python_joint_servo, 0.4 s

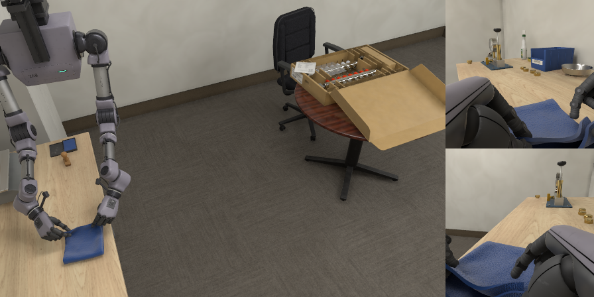R joints 16 -7 60 49 -38 -24, 564 -47 49, 7 64 -76, 98 8 16, 12, tips 15 27 125, 22 66 125, 5 44 74, -11 40 66, -27 37 59. L joints 12 -6 66 54 -36 -29, 561 69 57, 17 -63 -76, -96 5 -26, 0, tips 14 -37 125, 21 -49 125, 5 -45 62, -12 -43 56, -28 -40 50. Torso joints 718. Base. Camera 1688 396 1322, -74 17 -65, 25 97 -4
right.servo_j([0.288, -0.128, 1.051, 0.857, -0.669, -0.416])
right.gripper.move(0.012)
right.move_thumb(0.015, 0.027, 0.125)
right.move_index(0.022, 0.066, 0.125)
right.move_middle(0.005, 0.044, 0.074)
right.move_ring(-0.011, 0.040, 0.066)
right.move_little(-0.027, 0.037, 0.059)
left.servo_j([0.215, -0.096, 1.159, 0.935, -0.626, -0.504])
left.gripper.move(0.000)
left.move_thumb(0.014, -0.037, 0.125)
left.move_index(0.021, -0.049, 0.125)
left.move_middle(0.005, -0.045, 0.062)
left.move_ring(-0.012, -0.043, 0.056)
left.move_little(-0.028, -0.040, 0.050)
torso.move(0.718)
base.move(0.000, 0.000, 0.000)

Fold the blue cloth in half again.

right.servo_j([0.344, -0.140, 0.998, 0.707, -0.749, -0.226])
right.move_thumb(0.015, 0.027, 0.124)
right.move_ring(-0.012, 0.040, 0.066)
left.servo_j([0.216, -0.096, 1.159, 0.936, -0.627, -0.504])
left.move_thumb(0.017, -0.055, 0.119)
left.move_index(0.020, -0.036, 0.120)
left.move_middle(0.005, -0.045, 0.063)
left.move_little(-0.027, -0.039, 0.051)
